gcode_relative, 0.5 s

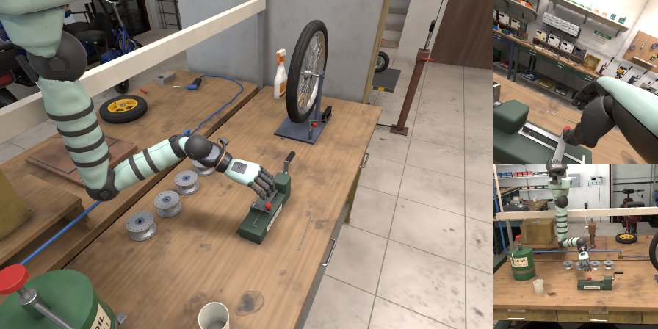R 383 241 164, 33 27 -90, 94 0 34, 48, tips 15 15 124, 23 78 126, 5 78 125, -14 78 122, -35 79 110. Base. Camera 706 -398 825, -40 68 -62, 88 48 -4

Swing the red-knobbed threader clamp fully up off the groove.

G91 G1 X12.4 Y-3.7 Z-19.2 A0.1 B-0.3 C0.1 S38.6
M100 (thumb) -0.1 5.3 0.0
M100 (index) -0.9 -4.9 -0.1
M100 (middle) 0.0 -4.6 0.5
M100 (ring) 0.2 -4.8 0.0
M100 (little) 0.7 -4.2 0.0
